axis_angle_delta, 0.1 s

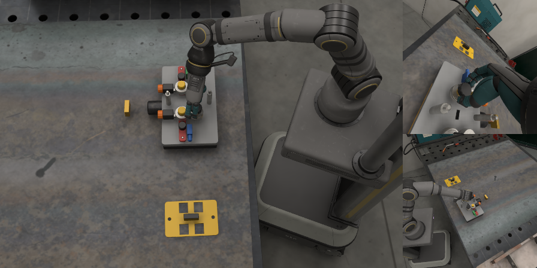R 435 203 102, 0 0 -100, -2 100 0, 36, tips 13 15 105, 20 63 105, 5 64 105. Base. Camera 216 764 1215, 14 -40 -91, -93 -36 1

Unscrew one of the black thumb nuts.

position: 0.0 -0.1 0.0; rotation: 0.00 0.00 -1.00 32.1; gripper: 3.6; thumb: 0.0 0.0 0.0; index: 0.0 0.0 0.0; middle: 0.1 -0.1 0.0
base: 0.0 0.0 0.0
